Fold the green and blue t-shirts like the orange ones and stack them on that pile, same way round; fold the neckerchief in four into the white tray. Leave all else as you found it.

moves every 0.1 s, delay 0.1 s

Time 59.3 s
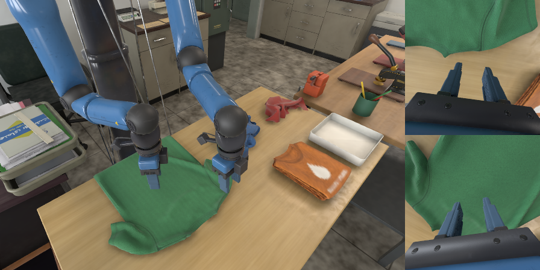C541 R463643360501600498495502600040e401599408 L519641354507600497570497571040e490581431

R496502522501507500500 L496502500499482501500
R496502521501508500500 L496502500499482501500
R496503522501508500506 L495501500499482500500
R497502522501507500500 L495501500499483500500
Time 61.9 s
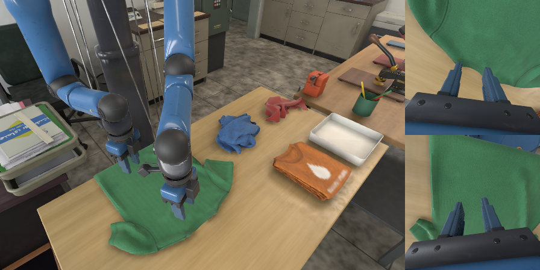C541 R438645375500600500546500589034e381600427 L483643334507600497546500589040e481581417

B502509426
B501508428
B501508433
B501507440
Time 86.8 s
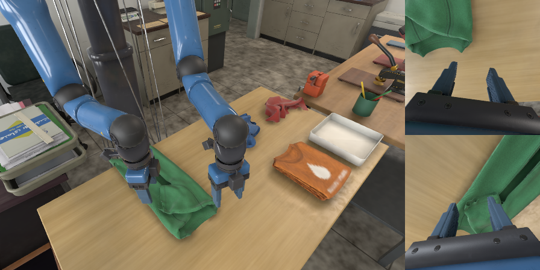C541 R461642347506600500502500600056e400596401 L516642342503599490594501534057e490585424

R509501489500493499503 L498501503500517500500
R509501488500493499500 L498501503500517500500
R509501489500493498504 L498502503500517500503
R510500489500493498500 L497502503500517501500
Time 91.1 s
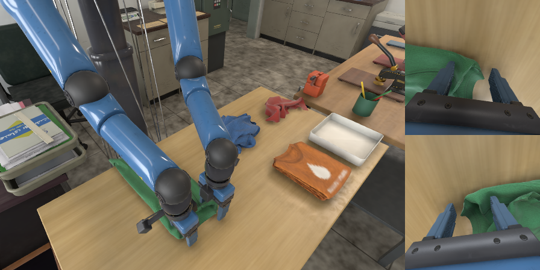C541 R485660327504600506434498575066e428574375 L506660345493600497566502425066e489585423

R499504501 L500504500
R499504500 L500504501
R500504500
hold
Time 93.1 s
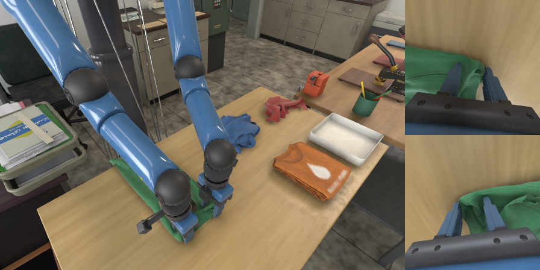C541 R485661328504600506434498575041e429572375 L505661346493600496565502424044e489585423

hold
hold
R499504501
hold
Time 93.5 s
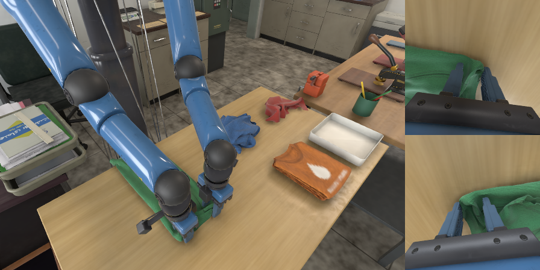C541 R485661328504600506434498575036e428573375 L505661346493600497565502424036e489584423

hold
R500504500500500500491 L500504500500500500490
R499504500500500500490 L500504501500500500490
R499504500 L500504501499500499503
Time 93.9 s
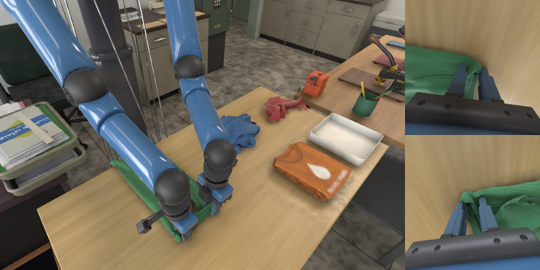C541 R484661328504600506434498575026e428573375 L505661346493600497565502424026e489584423

R499504500500500500503
R499504500500500500494 L500505500500500500494
L500505501500500501490
L499504502500500500490
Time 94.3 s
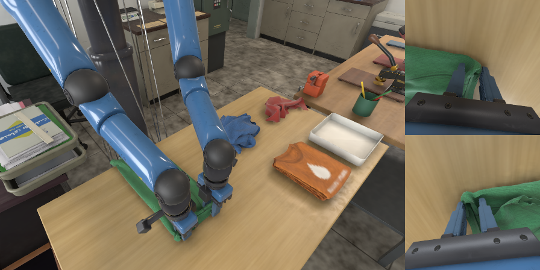C541 R484661328504600506434498575026e428573375 L505661346494600496566501425030e489585423

L499505501500500500490
L500505500
R499504500
R499504500500500500490 L500505500500500500492
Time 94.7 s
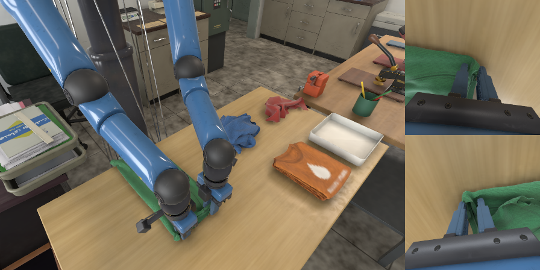C541 R484661328504600506434498575021e428573375 L505661346494600496566501425021e489585423

L500505501
hold
hold
R499504500500500500495 L500505501500500500494
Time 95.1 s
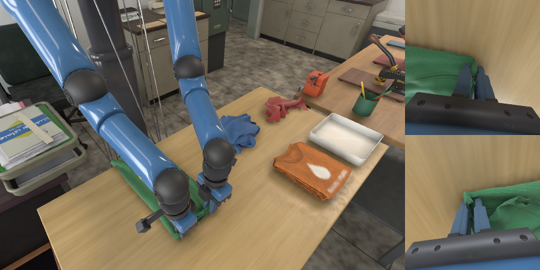C541 R484661328504600506434498575012e428574376 L505661346494600496566501425014e488585424

hold
R499504501
L500505501
R499504501
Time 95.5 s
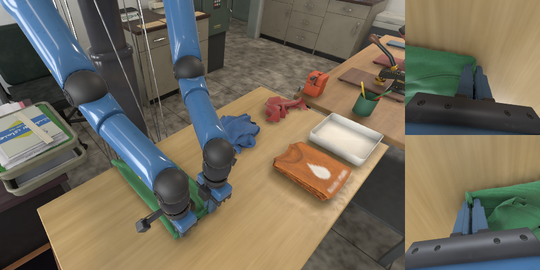C541 R484661328504600506434498575008e427574376 L504661346494600496566501425008e488585424

L500505502
hold
hold
L500505501
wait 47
R499502500500500500500 L501503501500500499500
R500500499499500499500 L502500500499500499500
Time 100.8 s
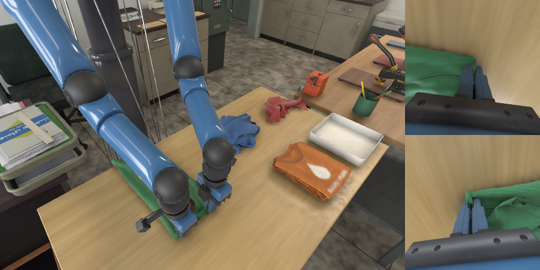C541 R484661328504600506434498575008e427575376 L504661346494600496566501425008e488586424

R502497497498501498500 L503498498498500499500
R504494495497501498500 L504496496498500498500
R506494494497500497500 L506494494497500497500
R507495493497500497500 L507494492496499497500
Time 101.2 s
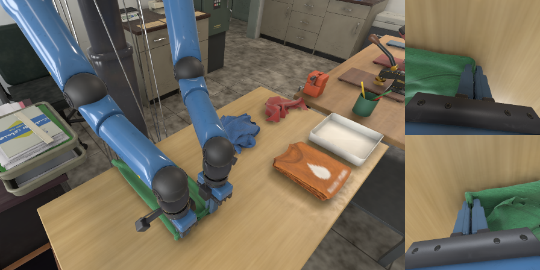C541 R485659327506600503435502576007e426577378 L506660345496600494566498425007e488586425

R508495490496500497500 L509496490496499496500
R510496488496500497500 L511496488496500496500
R511497487496501496500 L511496487497500497500
R512497487496501496500 L511497488497499497500
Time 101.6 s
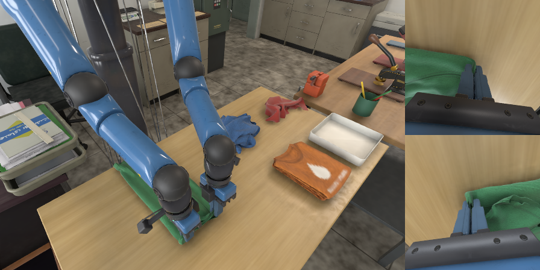C541 R489657323511599498435509575007e426576377 L509657341501599488566490425007e488586424

R510498489 L510498489497500497500
R507498492498500498500 L507499492498500498500
R503499496 L504499496
hold
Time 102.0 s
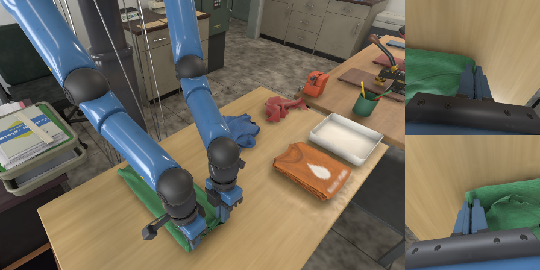C541 R493656318515599493436515575007e429571374 L514656336505599484566485426007e490583421

hold
hold
hold
R498492502 L498492503
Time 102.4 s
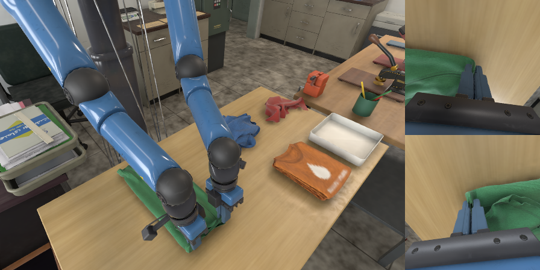C541 R493656318516598493436516575007e429571374 L514656336505599484566485426007e490583421

R496482505 L495483506499500499500
R492476510499500500500 L491476510
R488473514 L489473513
R486473516499500499500 L487473515
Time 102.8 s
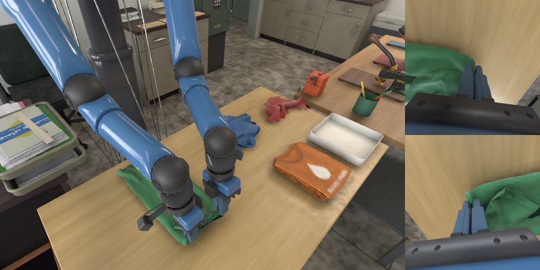C541 R491648321516598492436516575007e425578379 L511648339506598483566483426007e488587426

R485476516 L485476517500500499500
R483479519 L483479519
R481480521 L481480521500500500500
R478480524 L478480524
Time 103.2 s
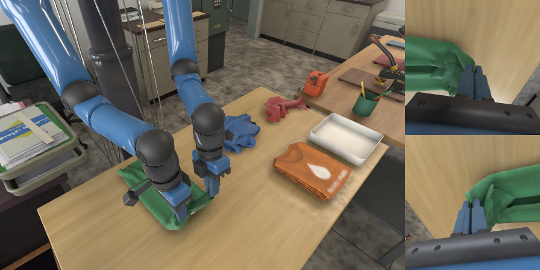C541 R482636330517598491436518575007e414588389 L503636348507598482565482426007e483592436

R476481527 L475482527
R475485528 L474485528
R474489528 L474489528
R474495527 L475495527
